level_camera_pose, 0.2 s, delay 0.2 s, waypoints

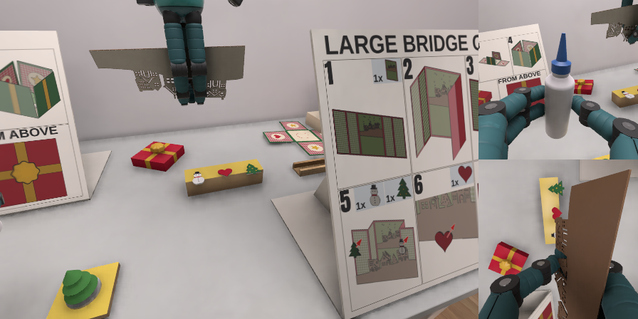R -70 74 298, 1 100 0, 27 0 -96, 0, tips 0 -5 145, 12 4 146, -12 5 146. L -231 115 114, -14 8 99, 97 21 12, 25, tips 0 22 145, 12 -20 147, -12 -21 146. Base. Head -38 32. Camera 262, 0 53 85, 100 0 0
R483518325501600500527500404000t500500500i500500500m500500500 L442529279486508599597521512025t500500500i500500500m500500500 B500500500 E500500

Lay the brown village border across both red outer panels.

R478518322500600500527500404000t500503499i500497499m500498499 L442529279486508599597521512010t500494498i500505499m500503499
